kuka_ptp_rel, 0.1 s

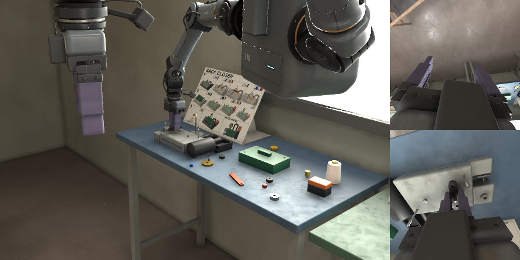R joints -5 90 -72 56 -15 32 61, 89 -808 902, 0 0 -100, 35 -94 0, 17. L joints 139 35 -139 78 -84 40 118, 541 374 1353, 0 0 -100, 0 -100 0, 94. Torso joints 581. Base. Camera 587 1011 1550, -29 -90 -33, -95 31 1

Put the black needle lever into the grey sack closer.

R: PTP_REL {A1 -0.02, A2 -0.24, A3 -0.01, A4 -0.41, A5 0.00, A6 0.16, A7 -0.11}
R: GRIP(0.0)
